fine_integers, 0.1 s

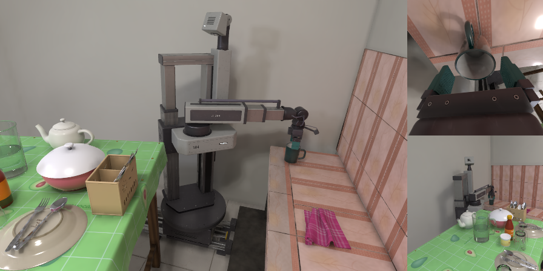R 224 539 115, 0 0 -100, 82 -58 0, 94. Base. Camera 1224 -410 729, -85 32 -41, 35 94 3
22360,53885,11488,-27866,-14438,20,9400,0,0,0

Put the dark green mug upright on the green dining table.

22361,53885,11190,-27866,-14438,21,9400,9,2,2
